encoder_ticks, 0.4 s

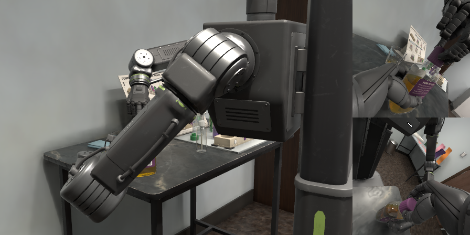R joints 97 41 -104 105 128 -62 -68, 419 -71 158, 0 1 -100, -49 87 1, 27, tips 13 20 104, 20 59 105, 5 60 105, -8 35 47, -18 35 43. L joints 35 29 -62 87 127 -40 -8, 420 -66 61, -59 -77 -22, -79 61 -3, 39, tips 13 -13 105, 18 -65 106, 3 -65 106, -11 -64 103, -23 -61 92. Torso joints 651. Base. Camera -190 805 397, 48 -85 -20, -87 -49 -1
3154,2520,867,3245,3500,1344,1269,27,13,20,104,20,59,105,5,60,105,-8,35,47,-18,35,43,2450,2376,1342,3043,3497,1588,1954,39,13,-13,105,18,-65,106,3,-65,106,-11,-64,103,-23,-61,92,651,0,0,2048

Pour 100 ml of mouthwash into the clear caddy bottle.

3171,2488,900,3201,3556,1238,1170,12,12,31,101,19,54,104,5,55,103,-9,35,47,-17,34,43,2450,2376,1342,3045,3497,1588,1954,22,20,-67,73,17,-32,94,4,-47,100,-10,-56,101,-24,-57,92,651,0,0,2048
